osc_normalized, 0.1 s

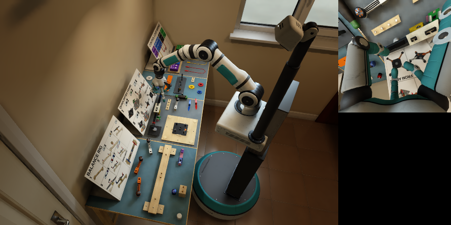R 697 -8 142, 0 0 -100, 86 50 -1, 46, tips 0 -32 134, 113 -37 129, 18 25 133, -18 25 133, -113 -37 129. Base. Camera -18 1058 1378, 33 -56 -76, -86 -52 1

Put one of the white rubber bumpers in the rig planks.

[0.019, 0.011, -0.035, -0.001, -0.001, -0.027, 0.49, 0.000, -0.043, 0.010, 0.015, -0.001, -0.007, 0.029, 0.041, 0.023, -0.029, 0.041, 0.023, -0.015, -0.001, -0.007, 0.000, 0.000, 0.000]
